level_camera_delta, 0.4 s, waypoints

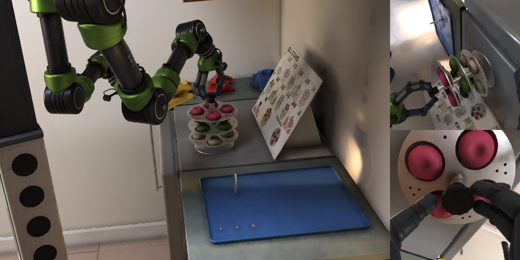R 13 660 1686, 0 100 0, -77 0 -63, 37, tips 0 -28 146, 12 26 147, -12 27 147. L -240 718 1757, 57 35 -74, 9 87 48, 126, tips 0 75 145, 12 -74 147, -12 -74 147. Base. Camera 1704, -3 42 91, 100 7 0

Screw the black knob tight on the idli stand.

R500500500500500500487t500509499i500495500m500493499 L500500500 B500500500
